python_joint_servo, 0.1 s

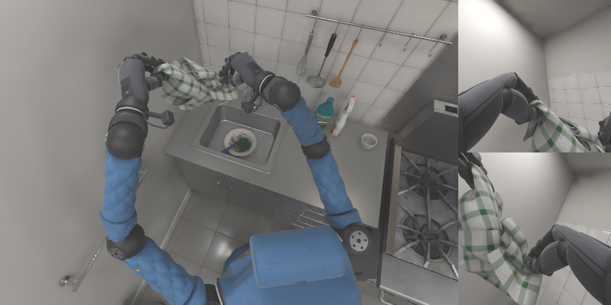R joints 110 7 -34 73 35 -88 42, 569 -50 977, 61 34 -72, 77 0 64, 0, tips 17 36 124, 24 53 126, 6 53 126, -13 48 121. L joints 128 25 -58 64 -112 60 -126, 553 123 1091, 63 -61 -48, -68 -14 -72, 0, tips 15 -36 124, 24 -50 125, 6 -50 125, -13 -48 121. Torso joints 550. Camera 60 135 1491, 45 -16 -88, -39 -92 -4
right.servo_j([1.925, 0.114, -0.587, 1.266, 0.613, -1.529, 0.737])
right.gripper.move(0.000)
right.move_thumb(0.017, 0.036, 0.124)
right.move_index(0.024, 0.053, 0.126)
right.move_middle(0.006, 0.053, 0.126)
right.move_ring(-0.013, 0.048, 0.121)
left.servo_j([2.238, 0.439, -1.010, 1.109, -1.955, 1.041, -2.204])
left.gripper.move(0.000)
left.move_thumb(0.015, -0.036, 0.124)
left.move_index(0.024, -0.050, 0.125)
left.move_middle(0.006, -0.050, 0.125)
left.move_ring(-0.013, -0.048, 0.121)
torso.move(0.550)

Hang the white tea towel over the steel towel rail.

right.servo_j([1.925, 0.114, -0.587, 1.266, 0.613, -1.530, 0.735])
right.move_thumb(0.019, 0.052, 0.117)
right.move_index(0.024, 0.047, 0.123)
right.move_middle(0.006, 0.053, 0.123)
right.move_ring(-0.014, 0.056, 0.122)
left.servo_j([2.237, 0.440, -1.010, 1.110, -1.955, 1.041, -2.202])
left.move_thumb(0.021, -0.069, 0.107)
left.move_index(0.022, -0.029, 0.115)
left.move_middle(0.006, -0.040, 0.119)
